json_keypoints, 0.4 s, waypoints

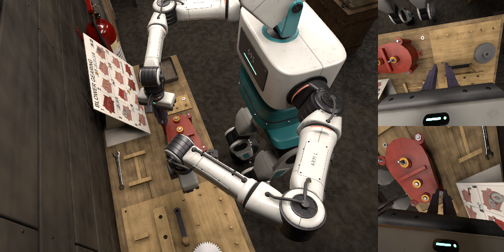R 463 -58 919, 0 0 -100, 85 -53 0, 12. L 438 244 964, 0 0 -100, -3 100 0, 24. Base. Camera 459 559 1824, -8 -52 -85, -96 27 -7
{"right": {"points": [462.5, -58.6, 1038.7, 448.9, -50.0, 918.7, 476.1, -66.8, 918.7]}, "left": {"points": [438.8, 245.0, 1083.9, 437.8, 266.4, 963.7, 439.1, 222.4, 964.0]}, "base": [0.0, 0.0, 0.000]}

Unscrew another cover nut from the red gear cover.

{"right": {"points": [462.5, -58.6, 1038.6, 444.3, -47.1, 918.6, 480.7, -69.7, 918.6]}}
